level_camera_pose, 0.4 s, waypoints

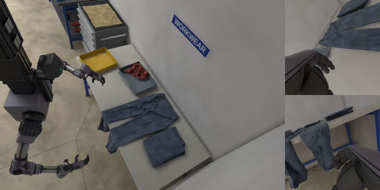R -278 1688 453, 6 57 82, 100 0 -7, 73, tips 15 2 125, 24 90 125, 5 91 125, -15 91 122, -37 89 109. L -217 1407 1082, 0 99 15, -100 -1 8, 78, tips 15 0 125, 25 -93 126, 5 -94 125, -15 -94 122, -37 -89 109. Base. Camera 2415, 13 81 57, 99 -16 0
R430922363506557582600500493073t500500500i500500500m500500500r500500500l500500500 L446852520500599515400499508078t500500500i500500500m500500500r500500500l500500500 B500500500

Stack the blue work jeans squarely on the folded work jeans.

Rl500502500 L446852520501599515400499508078l499497498 B538616377
